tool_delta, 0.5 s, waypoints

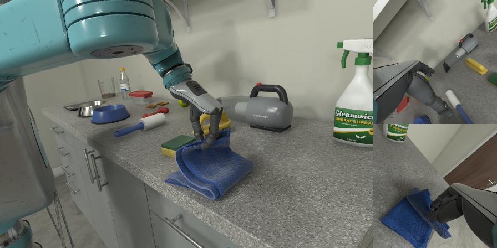R 21 201 517, -6 100 5, 75 8 -66, 1, tips 15 35 125, 21 52 126, 3 51 126. L -172 -53 844, 0 100 0, -77 0 -64, 96, tips 15 12 123, 21 -106 124, 4 -106 125. Camera 291, -3 29 96, 99 11 0

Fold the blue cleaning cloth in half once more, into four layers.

R501458540469500500499t501514496i499490496m501493497 L500500500
